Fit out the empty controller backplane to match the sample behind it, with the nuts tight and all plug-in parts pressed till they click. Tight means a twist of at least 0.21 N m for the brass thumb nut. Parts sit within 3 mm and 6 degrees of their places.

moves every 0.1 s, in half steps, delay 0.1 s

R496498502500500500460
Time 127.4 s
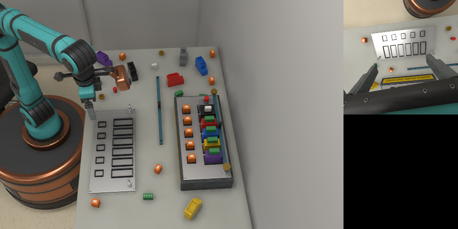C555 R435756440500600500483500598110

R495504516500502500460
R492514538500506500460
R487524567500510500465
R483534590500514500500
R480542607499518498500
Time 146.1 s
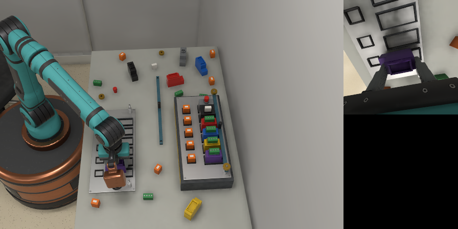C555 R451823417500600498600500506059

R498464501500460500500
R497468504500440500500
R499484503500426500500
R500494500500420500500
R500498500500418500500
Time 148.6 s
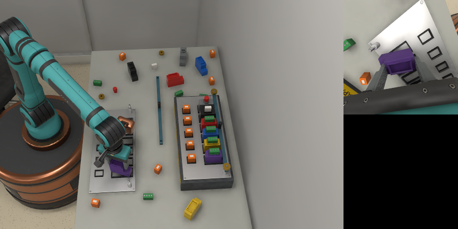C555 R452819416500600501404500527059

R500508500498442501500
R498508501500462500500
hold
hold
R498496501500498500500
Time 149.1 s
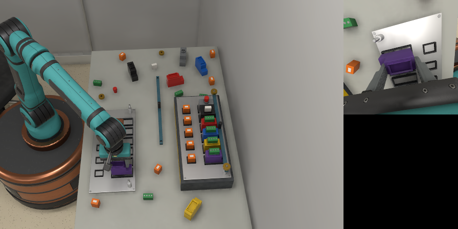C555 R452821416500600500400500495059

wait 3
R496502502
R495508503
R494510501
R496512502
R498512501
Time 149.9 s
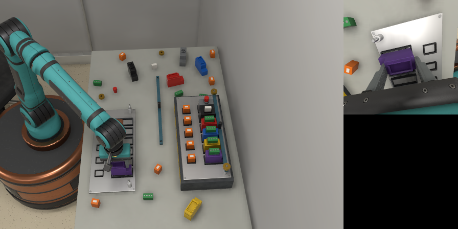C555 R452822416500600500400500494059

R498514501500498500500
R498514501
R498512501
hold
R498502501
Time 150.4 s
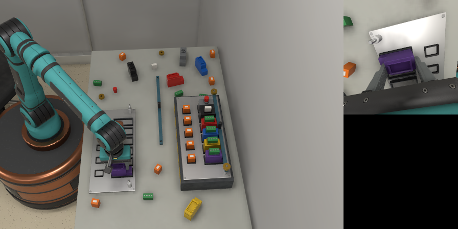C555 R452826416500600500400500493059

hold
hold
R498496501500500500500
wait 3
R498498501500500500513
hold
hold
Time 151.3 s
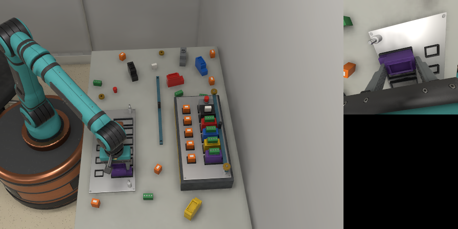C555 R452826416500600500400500493072

hold
R498488501
R498468501
R509448495499504498500
R534438483499510498500
R563446466500518500500
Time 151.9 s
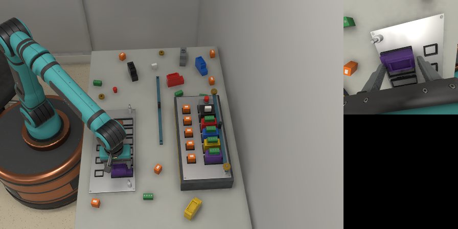C555 R452822416500600500400500494072

R591466449500524500500
R606484439500528500500
R615494435500532500500
R617498434500532500500
R617500434499532498500
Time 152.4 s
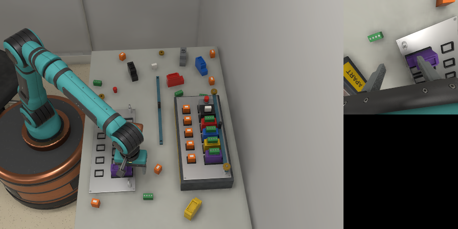C555 R470815405500600501401500511072

R617500434499532498500
R618500436499530498500
R618500436499530498500
R618502436497530499500
R615500435497532499500
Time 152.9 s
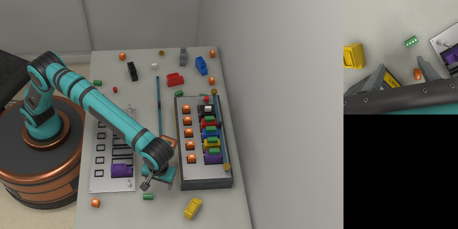C555 R495815391500600501406499533072

R611500437499530498500
R602500441499528498500
R587500451499522498500
R567500464500518500500
R538498478
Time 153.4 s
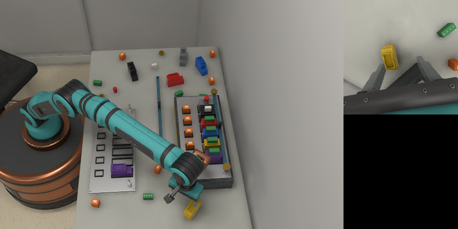C555 R518816378500600500415500552072

hold
hold
hold
hold
R498518501497500499478
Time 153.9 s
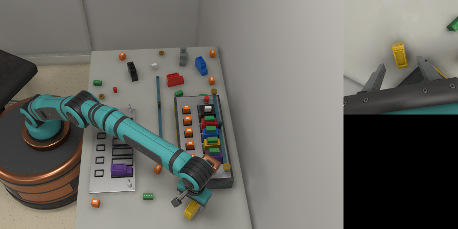C555 R523816376500600501417500556072

R498538501
R496556502
R498558501
R498548501
R496532502
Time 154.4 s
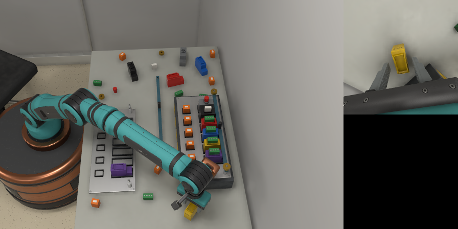C555 R523824375500600500417500556050

R496516502
hold
hold
hold
R499496503500500500460
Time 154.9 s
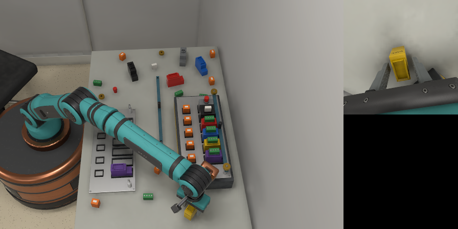C555 R523829375500600499417500556050

R499496503500500500460
R499496503500500500460
R496496502500500500490
R496492502500500500490
R495472503500502500490
R488448508500504500500
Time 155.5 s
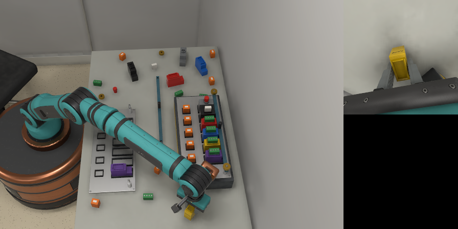C555 R523829375500600500417500556029

R473422518500510500500
R455408532500516500500
R439400544500520500500
R426404553500524500500
R412428565500530500500
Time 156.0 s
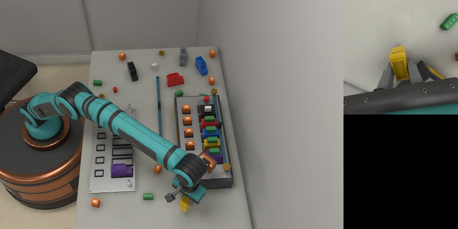C555 R517815379500600500422500562029

R400456573500534500500
R392478579500538500500
R391490580500540500500
R389496581500540500500
R389498581502540499500
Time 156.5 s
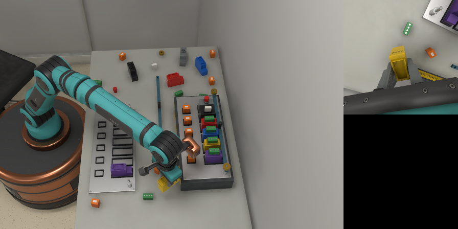C555 R498806394500600499439500580029

R389498581502538499500
R388496579500540500500
R388498579500540500500
R387498582500540500500
R389502581500538500500
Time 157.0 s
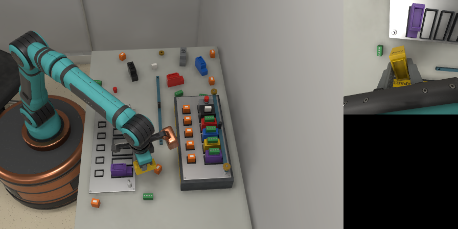C555 R475807410500600500465500594029

R392512579500538500500
R410538566500532500500
R431564551500524500500
R455578532500516500500
R473574518
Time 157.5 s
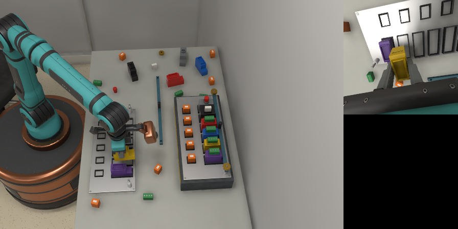C555 R455812425500600500489500599029

R485548510
R492522506500502500500
hold
hold
hold
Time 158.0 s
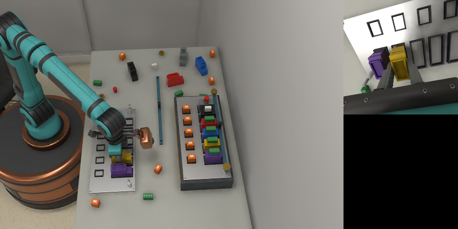C555 R451822428500600500494500600029

R498500501
R500506500
R500510500
R498512501
R498512501
R498512501
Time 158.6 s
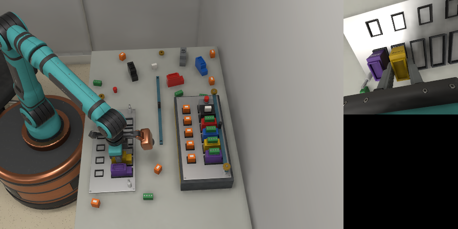C555 R451824427500600500494500600029

R498512501
R498512501
hold
hold
hold
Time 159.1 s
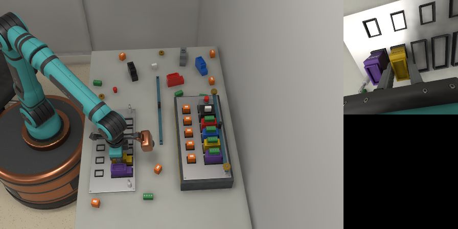C555 R452827427500600500494500600029

R496500502500500500510
R496500502500500500509
hold
hold
R499484503
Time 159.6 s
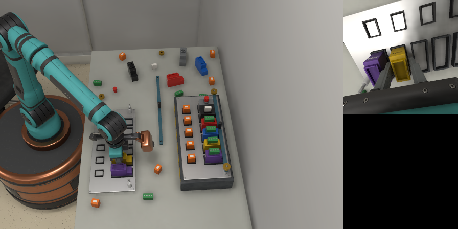C555 R451828427500600500494500600038

R499460503
R506438512502502499500
R518426531502508499500
R537436560500514500500
R553460587500522500500
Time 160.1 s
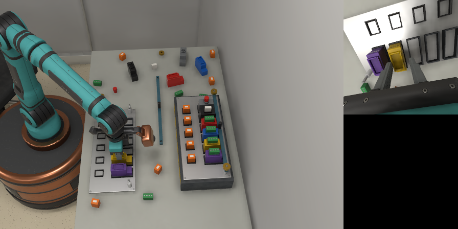C555 R453818430500600501496499600038

R567480605500526500500
R571492614500528500500
R572494616499530498500
R573496618499530498500
R573496618501530497500
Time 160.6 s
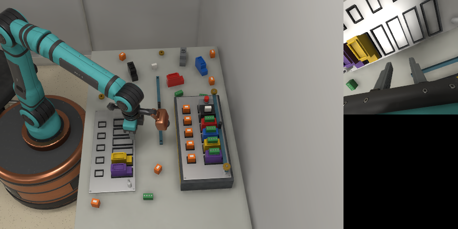C555 R467815452500600500515500599038

R573496618502530499500
R572496616502530499500
R574496615502530499500
R575496617500528500500
R573496618500528500500
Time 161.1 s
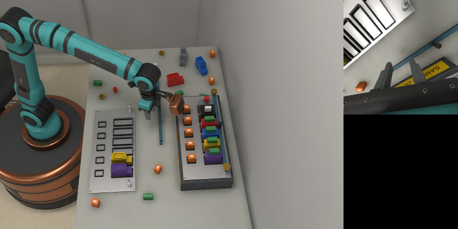C555 R483814476500600500537500593038

R573496618500528500500
R573496618502530499500
R573496618501530497500
R573498618501530497500
R572500616501530497500
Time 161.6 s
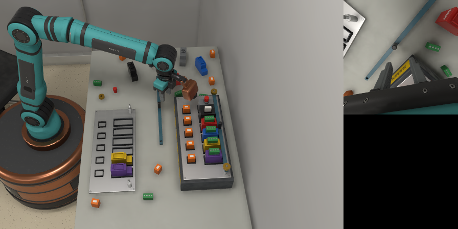C555 R499814500500600500555501583038

R574500615502530499500
R574502615502530499500
R573502618500530500500
R573502618500528500500
R573500618502528499500
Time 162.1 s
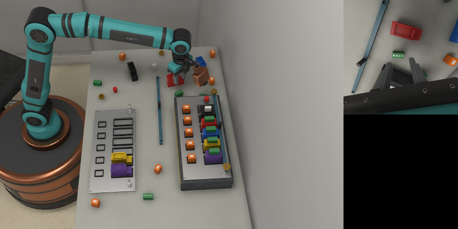C555 R515815524500600499572500569038

R574500615502528499500
R572502616502530499500
R571502614500530500500
R570502610500528500500
R562502599502524499500
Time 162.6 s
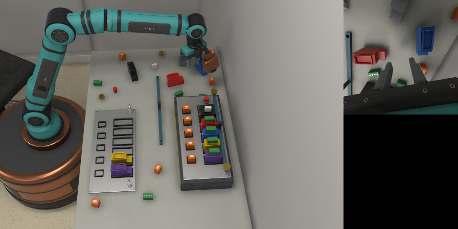C555 R531816548500600500585500552038

R552502584502520499500
R537500560502516499500
R520498535
R507498514
hold
